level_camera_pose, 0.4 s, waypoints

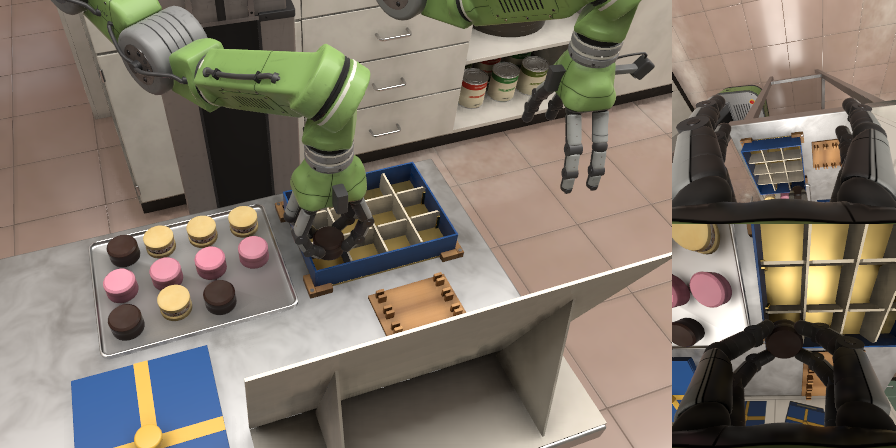R -3 674 577, 0 100 0, 94 0 33, 21, tips 20 -18 146, 18 19 146, -18 20 146, -18 -19 146. L 323 595 684, 0 100 0, 16 0 -99, 126, tips 19 73 147, 18 -74 146, -18 -74 146, -18 74 146. Base. Camera 1630, 1 75 67, 100 -1 0
R499668394500600500594500533021t500500500i500500500m500500500r500500500 L581649421500600500516500401126t500500500i500500500m500500500r500500500 B500500500

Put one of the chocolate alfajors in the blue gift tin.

R499673394500600500595500532006t499513495i501481493m501480493r501518493 L581649421500600500517500401126
